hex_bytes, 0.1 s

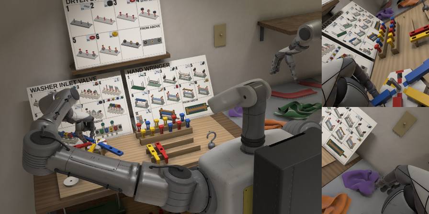R 485 575 1475, 0 100 0, -46 0 89, 104, tips 9 -10 133, 25 112 135, 7 113 135, -11 113 131. L -355 718 1285, 0 100 7, -63 5 -78, 5, tips 16 -36 134, 18 -67 136, 7 -48 68, -11 -47 60. Base. Camera 826, -3 42 91, 100 8 0

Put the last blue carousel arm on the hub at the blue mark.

800800800800800800000800800800800800800800800800800800800800800800800800800EB180881C7FE80080080080080D84180081A840800800800
